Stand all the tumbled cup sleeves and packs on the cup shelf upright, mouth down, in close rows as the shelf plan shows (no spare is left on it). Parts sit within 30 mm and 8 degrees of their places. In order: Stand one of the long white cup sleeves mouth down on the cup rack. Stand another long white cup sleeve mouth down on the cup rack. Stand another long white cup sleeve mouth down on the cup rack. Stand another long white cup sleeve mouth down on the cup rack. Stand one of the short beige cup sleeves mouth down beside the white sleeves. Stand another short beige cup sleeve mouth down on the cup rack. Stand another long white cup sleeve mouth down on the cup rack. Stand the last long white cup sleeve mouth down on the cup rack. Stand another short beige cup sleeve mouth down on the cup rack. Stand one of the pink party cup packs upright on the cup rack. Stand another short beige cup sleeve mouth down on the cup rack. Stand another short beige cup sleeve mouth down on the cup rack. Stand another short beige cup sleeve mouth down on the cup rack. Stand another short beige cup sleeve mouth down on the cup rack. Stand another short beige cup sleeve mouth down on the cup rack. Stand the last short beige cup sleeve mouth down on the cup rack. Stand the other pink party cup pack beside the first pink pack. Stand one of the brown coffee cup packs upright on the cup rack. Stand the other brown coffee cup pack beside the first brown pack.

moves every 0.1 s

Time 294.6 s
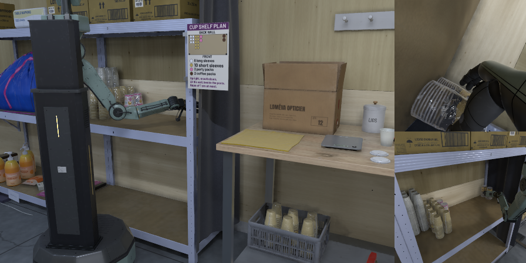C513 R506601824596525514484505599109t519492648i527621650m505620650r484620645e382587760

R449493482503495505500i500505499r500508500
R447492472506491510500i500503499m500504500r500505500
R447492467507489513500
R449492465507488514500
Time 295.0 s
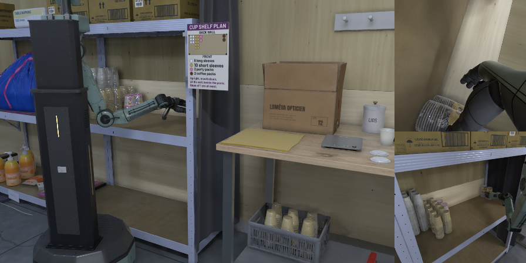C513 R482598812588538529471494596115t519487648i528625649m505625650r484626645e366595752

R450493465507487514500
R450493465507487514500
R449493465507487514500
R449493464508486513500
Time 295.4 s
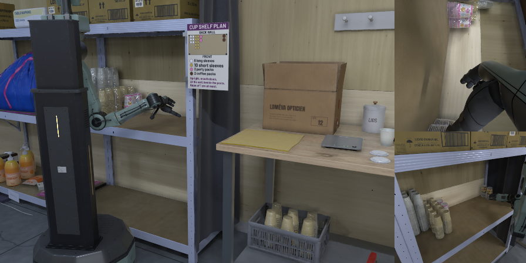C513 R461595799574549547458479588115t519487648i528625649m505625650r484626645e358598744

R451494465507486513500
R453495468507487512500
R459495472506488511500
R464496475505490509500
